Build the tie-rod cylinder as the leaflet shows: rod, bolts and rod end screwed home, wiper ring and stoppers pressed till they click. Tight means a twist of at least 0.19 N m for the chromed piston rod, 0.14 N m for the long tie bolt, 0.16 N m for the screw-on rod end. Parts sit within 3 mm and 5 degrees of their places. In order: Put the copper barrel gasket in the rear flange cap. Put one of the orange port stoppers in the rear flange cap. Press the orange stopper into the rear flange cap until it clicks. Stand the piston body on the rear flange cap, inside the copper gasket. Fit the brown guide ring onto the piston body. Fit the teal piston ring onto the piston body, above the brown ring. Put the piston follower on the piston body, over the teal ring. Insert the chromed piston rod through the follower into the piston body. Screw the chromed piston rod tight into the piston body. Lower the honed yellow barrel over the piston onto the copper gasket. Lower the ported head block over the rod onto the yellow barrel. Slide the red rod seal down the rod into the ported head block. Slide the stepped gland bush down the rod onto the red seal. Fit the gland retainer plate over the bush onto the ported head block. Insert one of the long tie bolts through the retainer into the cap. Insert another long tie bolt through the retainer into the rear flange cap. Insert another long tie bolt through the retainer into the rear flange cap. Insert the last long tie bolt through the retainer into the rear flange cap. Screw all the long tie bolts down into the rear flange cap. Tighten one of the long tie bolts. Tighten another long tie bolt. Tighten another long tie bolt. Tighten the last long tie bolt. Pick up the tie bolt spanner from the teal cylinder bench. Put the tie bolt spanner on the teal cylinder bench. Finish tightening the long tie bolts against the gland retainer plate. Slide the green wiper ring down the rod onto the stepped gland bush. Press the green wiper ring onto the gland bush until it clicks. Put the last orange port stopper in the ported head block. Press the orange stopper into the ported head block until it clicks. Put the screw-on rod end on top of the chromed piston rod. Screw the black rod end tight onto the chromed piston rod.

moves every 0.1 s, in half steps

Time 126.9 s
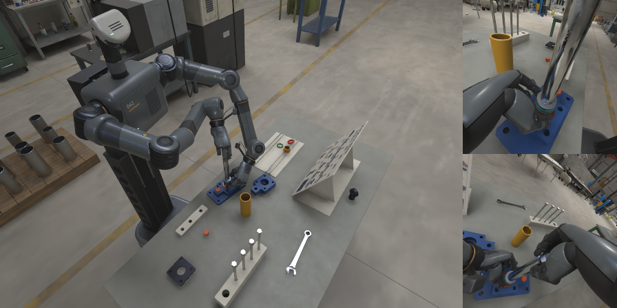C545 R480705453498600499522499402021t517528624i525565625m506567625r486542557e434646399 L480754452430571502494490599019t517478623i526430625m506455563r486457556e486654527

Rt500491499i501508500m500509499r500499505
Rt500491499m500506499
Rt500496500m500502500r500499505
Rr500499505
Rm500499500
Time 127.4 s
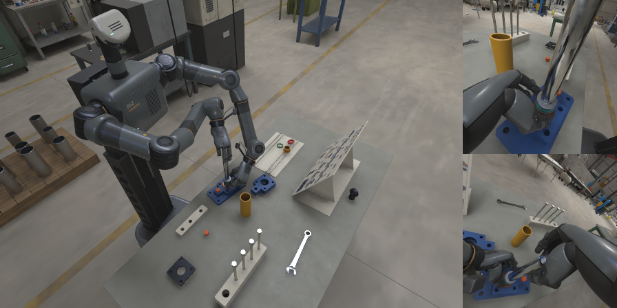C545 R480705453498600499522499402036t517520623i526572625m506573625r487541564e434646399 L480754452429571502494490599019t517478623i526430625m506455563r486457556e486654527

R500500500500496500500t500501500r500499503
R500502500502460500500e496468478
R498504502502420502500r500500501
R496502501502402502500e474450440 L500500500500500500500
R494502499502398502500
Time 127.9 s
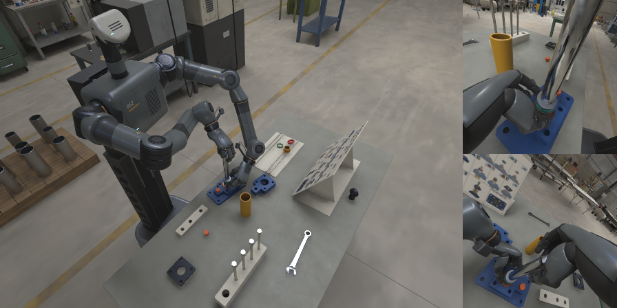C545 R479706453498600499572501431035t517521623i526572625m506573624r487540566e432638390 L480754452429571502494490599019t517478623i526430625m506455563r486457556e486654527

R494500499502396502500
R496500499502396502500e445462425
R495500497502396502500
R495500497504396501500e440468444
R497500496504396501500
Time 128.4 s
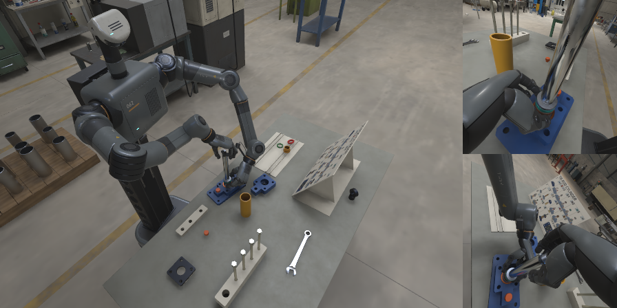C545 R478706453498600498598503521035t517521623i526572625m506573624r487540567e418628372 L480754452429571502494490599019t517478623i526430625m506455563r486457556e485654527

R497498496504398501500e465446478
R499498496504420501500 L500500500
R504498497502446500500
R502500498502458502500
R500500498502458502500
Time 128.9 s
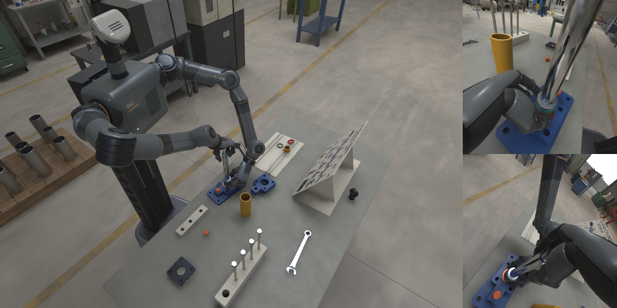C545 R478706452498600499570502572035t517521623i526572625m506573624r487540567e415614372 L480754452429571502494490599019t517478623i526431625m506455563r486457556e486654527

R500498498500460502500
R505498495500466500500e524428561
R504498499500472500500
R496500501500474500500
R495500497500474502500
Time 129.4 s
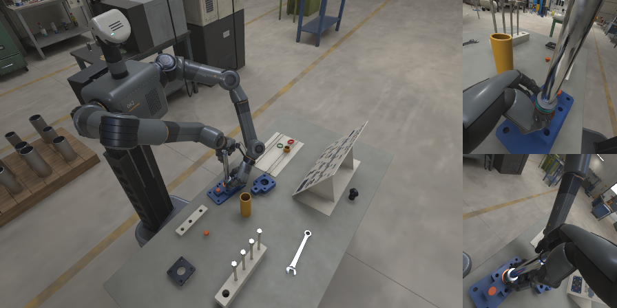C545 R478706452499600499542501591035t517521623i526573625m506573624r487540567e418606379 L480754452429571502494491599019t517478623i526431625m506455563r486457556e486655527

R499500496500474502500
R500500500500476500500
R500500502500476500500
R500500500500472500500
R502500498500448502500e515550503
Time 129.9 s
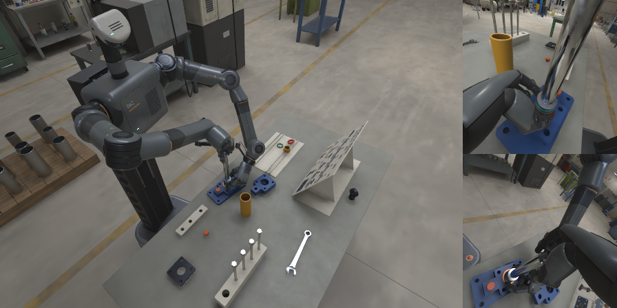C545 R478706451499600499516501599035t517521623i526573625m506573624r487540567e418619374 L480754452429571502494491599019t517478623i526431625m506455563r486457556e486654527

R502500498500418502500
R504498499502402502500
R504500499502396502500e556548558
R504500499500396502500
R504500501498396502500e555518583
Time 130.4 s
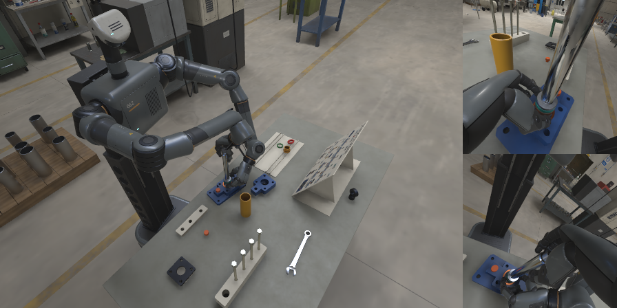C545 R479706451499600500431499572035t517521623i526573625m506573624r487540567e429633385 L480754452429571502494491599019t517478623i526431625m506455563r486457556e486654527

R502500502498396502500e550506590
R504498501498396502500e542494588
R504500501498398500500
R504500501498396500500e521498565
R502500502498396500500
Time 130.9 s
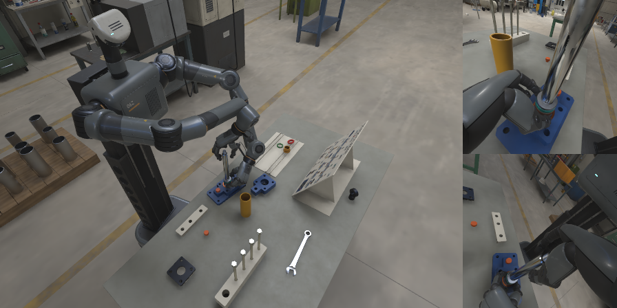C545 R480706451498600500401498483035t517521623i526573625m506573624r487540567e438634406 L480754452429571502494491599019t517478623i526431625m506455563r486457556e485654527

R503500504498400500500e512480542
R503500504498432500500
R502498500498472498500
R500500498
hold
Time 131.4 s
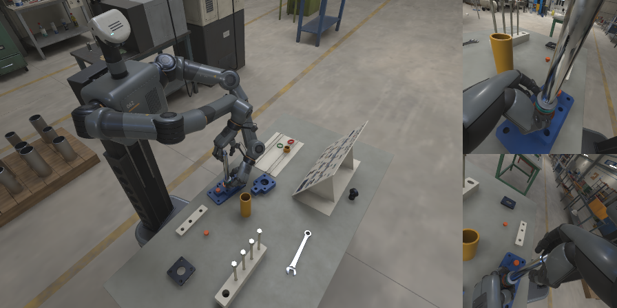C545 R480706452498600499416498446035t517521623i526573625m506573624r487540567e440631412 L480754452429571502494491599019t517478623i526431625m506455563r486457556e486654527

hold
hold
Rt500504500i500496500m500496500
Ri500495500m500495500
Rt500504500i500495500m500495500
Rt500504500i500495500m500495500 Lt504477494
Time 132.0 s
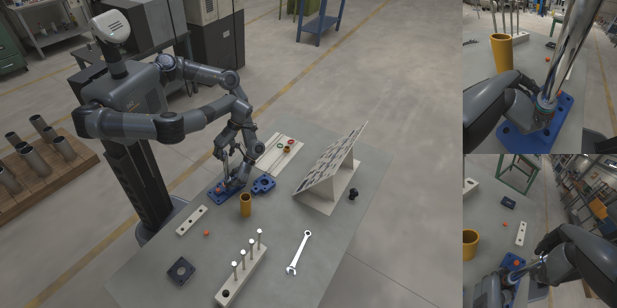C545 R480706452499600499416498446027t517525623i525568625m506568625r487540567e440631412 L480754452429571502494491599019t517478623i526431625m506455563r486457556e485654527

Ri500495500m500500499
Rt500504500i500495500m500501500
Rt500504500i500495500
Rt500504500i500495500
Rt500504500i500499500
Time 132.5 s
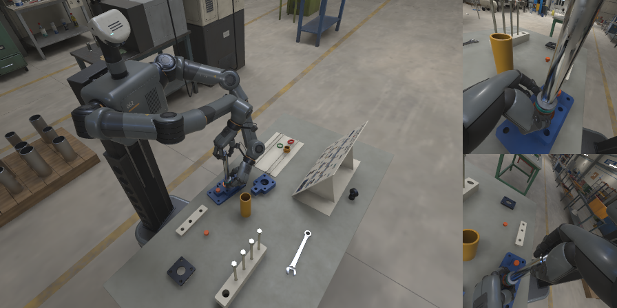C545 R480706452499600499416498446019t517530623i525562625m506569625r487540567e440631412 L480754452429571502494490599019t517478623i526431625m506455563r486457556e485654527

Rt500504500
Rt500507498i500495498m500496499
Rt501514495i499489496m500492497r500500497
Rt502521492i499486495m500488496
Rt502521492i499488496m500488495r500500497
Rt502520492m500487495r500500497
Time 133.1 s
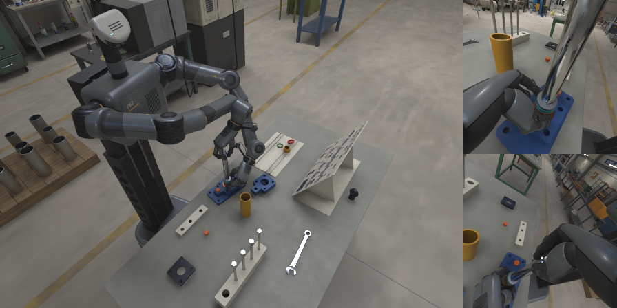C545 R480706452499600499416498446011t517534622i524556623m506567624r487540564e440631412 L480754452429571502494490599019t517478623i526431625m506455563r486457556e486654527

Rt502520492r500500497e499510494
Rt502520492i499493498m500486495r500500497e499526494
R500500500500514500500i500495499r500500497e496532489
R500500498500554498500
R497500496500592498500t502521492m500484494r500501497
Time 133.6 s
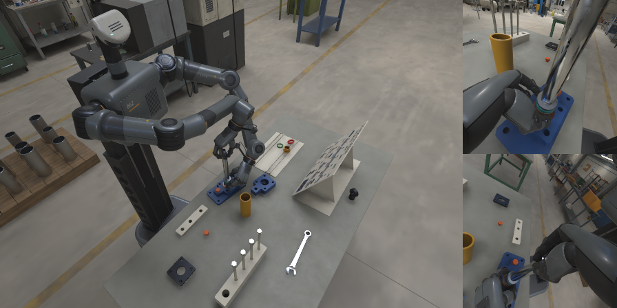C545 R480706451499600499407499462006t518537622i524551623m506568624r487540559e439637409 L480754452429571502494491599019t517478623i526431625m506455563r486457556e486655527

R497500496500606498500t502521491i500495498m500483493e485508452
R497502496500608500500t502522491i499491496m500481493
R496502499500610500500t502525489i499490495m500480492r500501499e469502425
R494502501498610498500t502525488m500480491
R496502501498610498500t502527487i499490495m500479491r500501499e448492408
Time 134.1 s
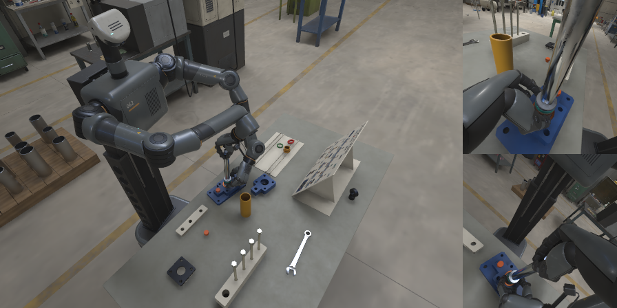C545 R479706451499600499414500551003t518539622i524549622m506567624r487542557e432639392 L480754452429571502494491599019t516478623i526431625m506455563r486457556e485654527

R498502500500610498500
R498504498500610498500e437474417
R496504501500606498500
R496504501500594498500
R498504500497584496500e461444467
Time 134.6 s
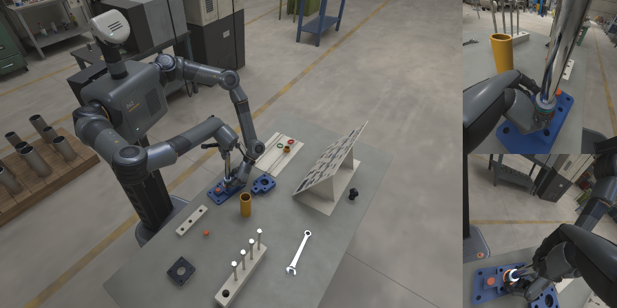C545 R478706451498600499505501600000t518541621i524550622m506563623r486542556e418631372 L480754452429571502494490599019t517478623i526431625m506455563r486457556e486654527

R500504500497576496500t504527487i499489495m500484494
R498500502500568498500t505524488i499485494
R500500500500496500500e500500500 L500500500t503484497i499516495
R500500500500468500500t505524488i499483493m500494498e509522504
Rt505524487i499482492m500493497 L500500500
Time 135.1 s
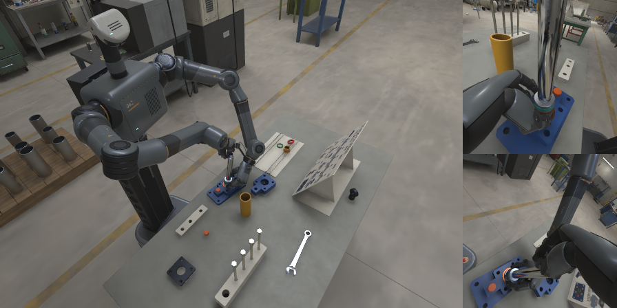C545 R479706451498600498534502594000t516546620i524552624m506552620r486542556e415624370 L480754452429571502494490599019t518479623i526431625m506455563r486457556e485654526

Rt505525487
Ri498482492m500492497
Rt506526486 Lt502485497i499515496
Lt502490498i499511497
R498500502502500500500m500492496
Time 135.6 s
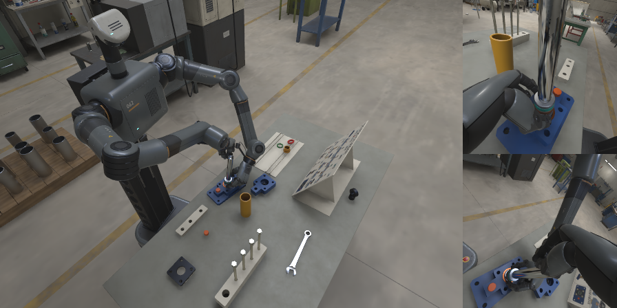C545 R478706451498600498533502594000t515545621i524551624m506551621r486542556e415625370 L480754452429571503494490599019t518479623i526430625m506455563r486457556e486654526

R498500502500518498500t506527485
R498500500498544498500e489478494 Lt501490498
R498498502500558498500e480504483
R497500505500564498500
R499502504500574498500 Lt501489498i499513497
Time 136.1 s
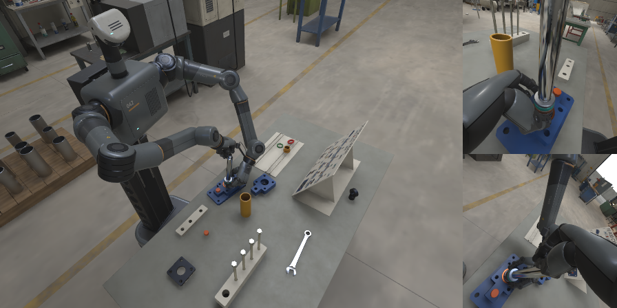C545 R478706452498600498566503575000t515545621i524551624m506551621r486542556e412625368 L480754452429571502494490599020t518479623i526430625m506455563r486457556e485654526

R501500504500582498500 Lt502486498i499515496
R501500504500590498500 Lt501484497i498517495
R503500504499596496500 Lt501482496i498519494
R503502504497598496500e543548541 Lt501480495i498522493
R503500504498598498500 Lt502478494i498524492
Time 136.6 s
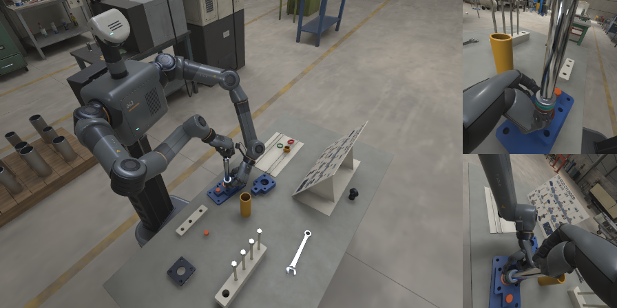C545 R478706453498600499600502509000t515545621i524551624m506551621r486542556e416642371 L480754452429571503494490599019t518478623i526430625m506455563r486457556e485654526

R504500501498600498500e558538568
R504502501496600499500 Lt502479495
R502502500496598499500e554520577
R502502500496598501500e558474578
R504500499496598501500e555444575
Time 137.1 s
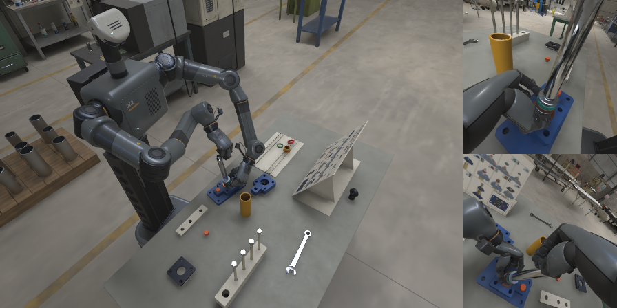C545 R479706453499600500560501420000t515545621i524551624m506551621r486543556e430646390 L479754452429571503494490599019t517478623i526430625m506455563r486457556e485654526

R502500500496588501500e544438567
R500500500496554501500
hold
Re503492506
R500498498
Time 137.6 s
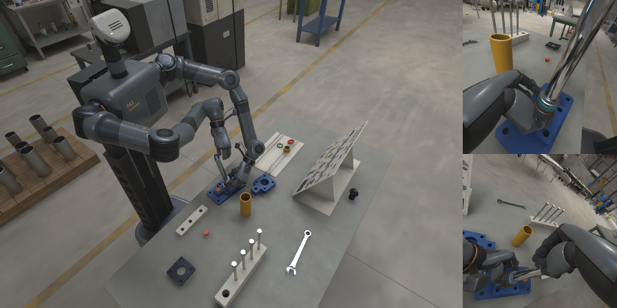C545 R480706453499600499522499402000t515545621i524551624m506551621r486543556e436639400 L479754452429571503494490599019t517478623i526431625m506455563r486457556e485654526

hold
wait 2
R500502500
hold
R502502500
hold
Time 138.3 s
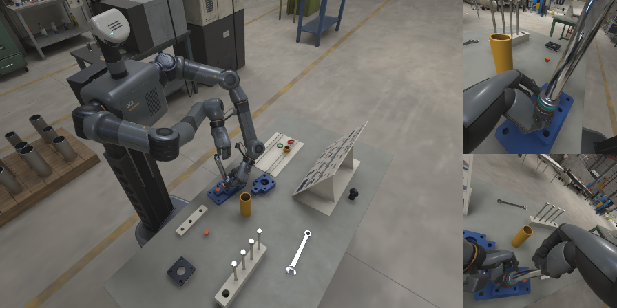C545 R480706453499600498522499403000t515545621i524551624m506551621r486543556e436638400 L479754452429571503494490599019t517478623i526431625m506455563r486457556e485654526

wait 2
Rt505522489i499486493m500495497r500500501
Rt503502498i500503499m500506501r500499505
Rt501481503i501514501m500517504
Rt501475503i502516501m500520504r500497507
Rt500478503i502517501r500499507
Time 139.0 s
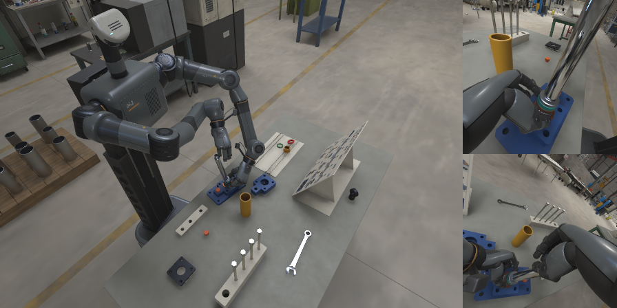C545 R480706453499600498522499403015t517532623i525562625m506565624r487541561e436638400 L479754452429571503494490599019t517478623i526431625m506455563r486457556e485654526

Ri501510500
hold
Rm500501500r500500501
hold
Lt501478494i498523492
hold
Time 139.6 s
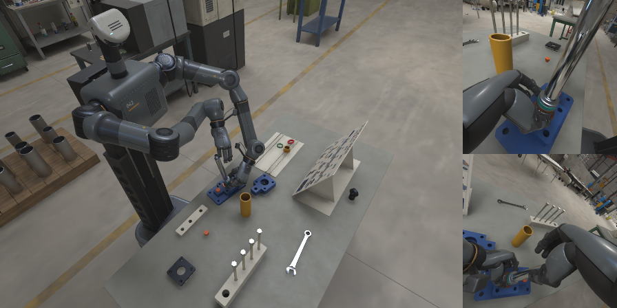C545 R480706453499600498522499403036t517520624i526572625m506573625r487540567e436638400 L479754452429571503494490599019t517478623i526431625m506455563r486457556e486654526

hold
hold
R500500500
R500500500502474500500e498466488
R498500500502432502500e489442463
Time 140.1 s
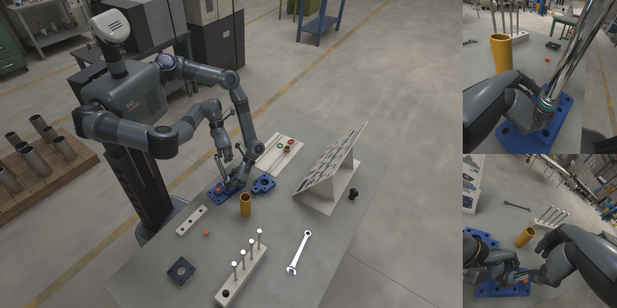C545 R480706453499600499536499407036t517520624i526572625m506573625r487540567e436635399 L479754452429571503494490599018t516478623i526430625m506455563r486457556e486654526

R498498500500406502500
R496500499502396502500e463456434
R496500499502396502500
R496500499502396502500e448466431
R498500498502396502500
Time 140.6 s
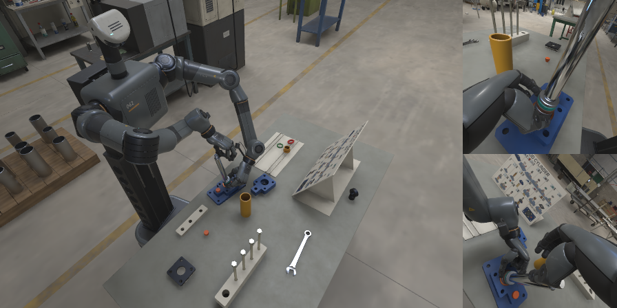C545 R479706453498600498597501477036t517520624i526572625m506573625r487540567e426623383 L479754452429571503494490599018t516478623i526430625m506455563r486457556e486654527

R498500498502398502500e444472442
R497500496502398502500
R499500496503398504500e462456475
R501502496503402504500
R501502496504412501500e509410545
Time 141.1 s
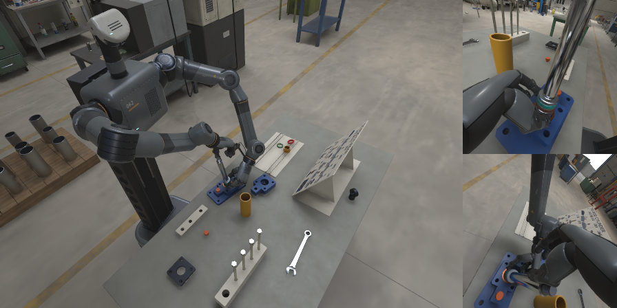C545 R478707452498600497581503559035t518521624i526572625m506573625r487540567e416612374 L480754452429571503494489599018t517477623i526430625m506455563r486457556e486654526

R502502498504420501500
R507496495502424500500t499499499e544380644
R511494492502428500500e541424639
R507496493500424502500e537474607
R501498496501412504500e539518562
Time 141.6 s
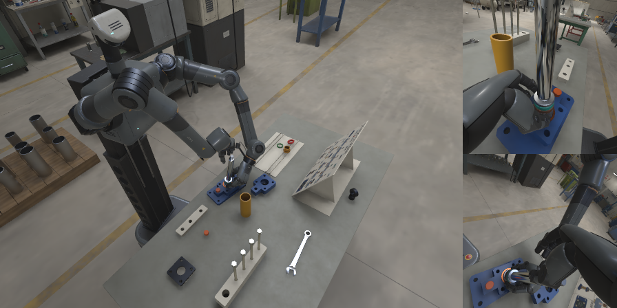C545 R479706452500600499513501599035t517521623i526572625m506573625r487540567e425591404 L480754452429571503494490599018t516477623i526430625m506455563r486457556e486654526

R502500498501402504500e538552519
R502504498501398504500e538574497 Lt504480495
R504504497501398504500t500500501e536584495
R506502499500396502500e535590503
R506500501500396502500e531590514
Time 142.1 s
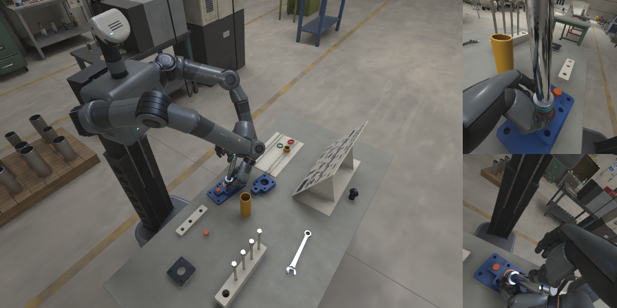C545 R479706451499600499426500567035t517521624i526572625m506573625r487540567e435609406 L480754452429571502494490599018t516477623i526431625m506455563r486457556e486654526

R506500501500398502500t500501500e528584527
R506502501500398502500e525566546
R507502503500398502500t499499500
R507502507500398502500 Lt506479495i498521493
R505500507498398502500 Lt505486497i499514496
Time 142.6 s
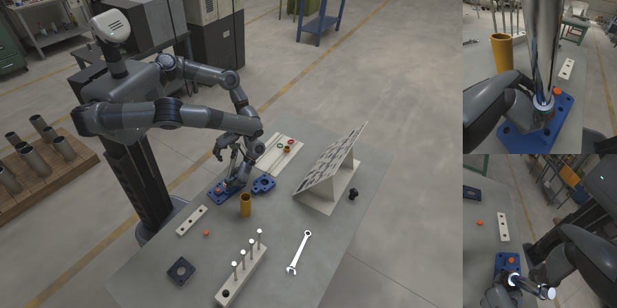C545 R480706451498600500403498477034t517522624i526572625m506573625r487540567e440621418 L480754452429571502494490599017t514478623i525433624m506455563r486457556e485654526

R501498506498410500500 Lt505490499i499509498
R501500504500448500500 Lt506487498i499511497
Rt499498500 Lt507484497i499513496
Lt507481496i499516496
R498500500500500500500 Lt507478495i499517495
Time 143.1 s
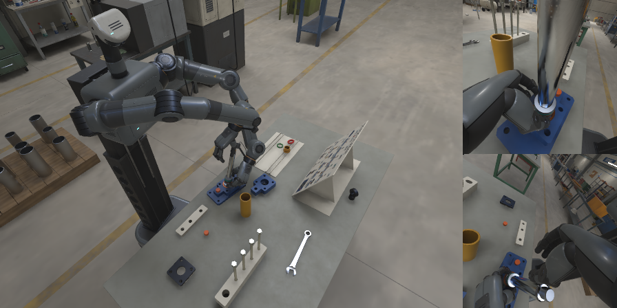C545 R481706451498600499415498448035t517521624i526572625m506573625r487540567e440618424 L480754452429571502494491599018t515479624i525433624m506455563r486457556e485654527

R498500502 Lt507476494i498519494
Li498519493
Rt500501500i500497500m500498500
Rt500506500i499494500m500495500
Ri499494500m500495500
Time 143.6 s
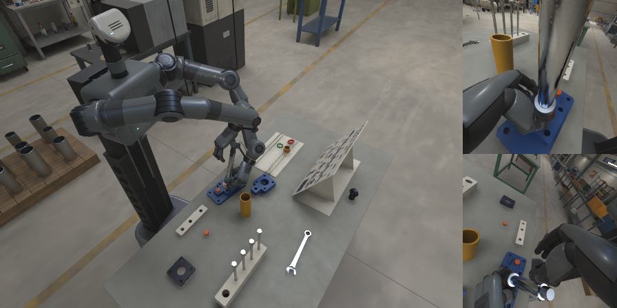C545 R480706452498600499415498447029t517524624i525568625m506570625r487540567e440619424 L480754452429571502494491599018t514479624i525434624m506455563r486457556e485654527

Rt500505500i499493500m500495500
Rt500505500i499493500m500494500
Rt500504500i499493500m500494500
Rt500505500i499493500m500494500
Rt500505500i499493500m500494500 Lt508476494
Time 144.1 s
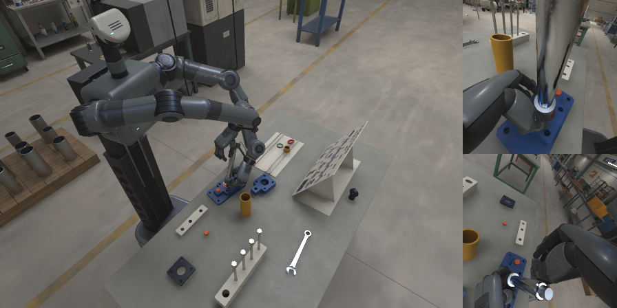C545 R480706452498600499415498447012t517531624i524558625m506561625r487540567e440619424 L480754452429571502494491599018t514479624i525434624m506455563r486457556e485654527

Rt500505500i499493500m500494500
Rt500505500i499494499m500494500
Rt500505500m500494500
Rt500506499m500495499
Rt500506500 Lt509476494
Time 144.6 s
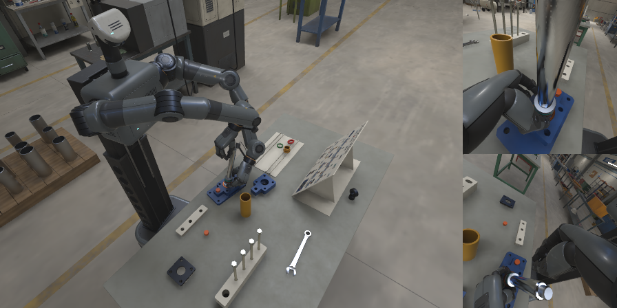C545 R480706452498600499415498447000t517538624i524551625m506553625r487540567e440619424 L480754452429571502494491599018t515479624i525434624m506455563r486457556e485654527

Rt500505498i500497499m500497498
Rt502516494i499491497m500493496r500500498
Rt504527487i499485494m500487493r500500497
Rt505533482i499482491m500485491r500500497
R498500498500532500500m500486492r500500497
